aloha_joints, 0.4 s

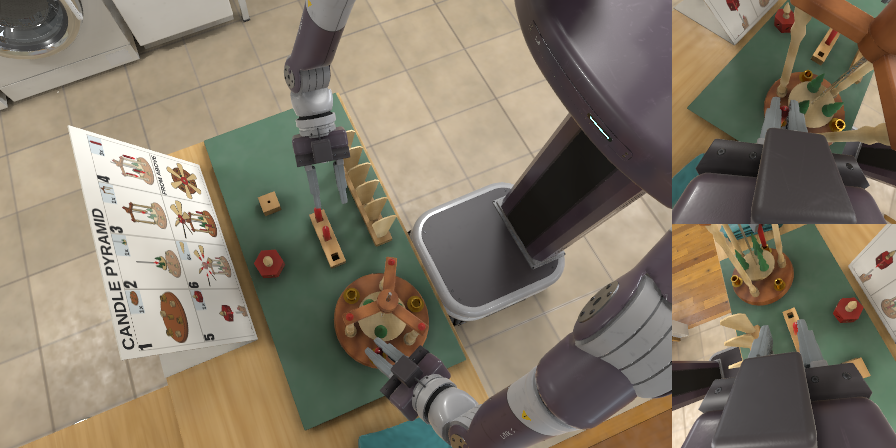R joints 6 63 27 71 -101 -50 25, 515 -71 150, 15 74 -66, 98 -21 -1, 38. L joints 24 78 17 61 -109 -55 30, 546 212 115, 30 -71 -63, -92 -39 0, 13. Torso joints 901. Camera 610 260 932, -10 -33 -94, -92 39 -4
[0.413, 1.356, 0.301, 1.058, -1.907, -0.962, 0.526, 0.14, 0.112, 1.099, 0.470, 1.244, -1.758, -0.871, 0.440, 0.40, 0.901]

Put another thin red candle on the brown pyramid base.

[0.413, 1.357, 0.300, 1.057, -1.908, -0.964, 0.526, 0.00, 0.205, 1.305, 0.356, 1.060, -1.943, -0.933, 0.531, 0.40, 0.902]
